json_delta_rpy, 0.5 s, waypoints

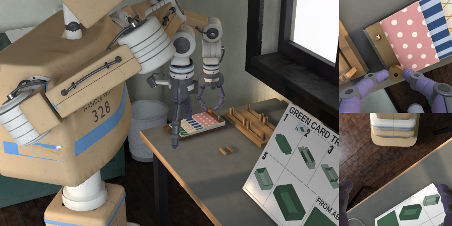R 283 22 313, 0 0 -100, 0 100 0, 126, tips 0 -74 146, 0 74 147. L 235 649 52, 0 0 -100, -95 -32 0, 19, tips 0 18 146, 0 -17 146. Base. Camera 588 -1194 1015, -24 85 -46, 97 26 -2

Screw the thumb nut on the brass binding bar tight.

{"right": {"position": {"x": 0.1, "y": -0.1, "z": -0.4}, "rotation": {"roll": 0.1, "pitch": 0.0, "yaw": 0.0}}, "left": {"position": {"x": 0.8, "y": 0.2, "z": 0.7}, "rotation": {"roll": -0.1, "pitch": -0.5, "yaw": -67.6}, "grip": 0.04, "thumb": {"thumb_x": 0.0, "thumb_y": -10.1, "thumb_z": -3.3}, "index": {"index_x": 0.0, "index_y": 11.5, "index_z": -4.1}}, "base": {"forward": 0.1, "left": 0.0, "turn_left": 0.0}}
